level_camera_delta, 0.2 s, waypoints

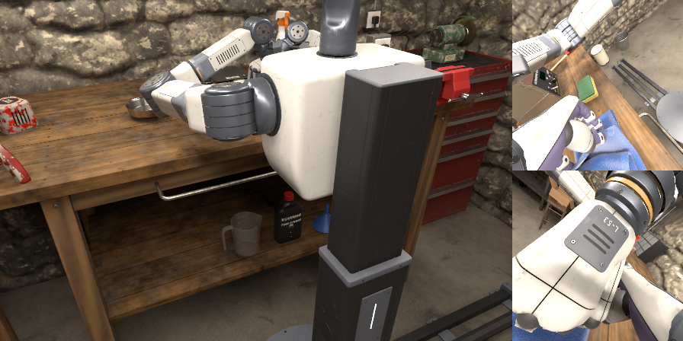R 4 393 1187, -16 98 -6, -91 -17 -37, 0, tips 16 37 125, 21 52 126, 4 51 126, -13 47 122, -28 49 109. L 72 393 1116, -16 98 -8, -91 -18 -38, 0, tips 14 -35 125, 19 -51 126, 4 -50 125, -13 -47 121, -28 -49 109. Base. Camera 1477, -1 50 87, 100 2 0

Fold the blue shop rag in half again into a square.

R509506499500500500501t502521492i498488495m500494497r500500500l500500500 L529510509500500500499t503476491i500514495m500504497r500500500l500499500 B500499500
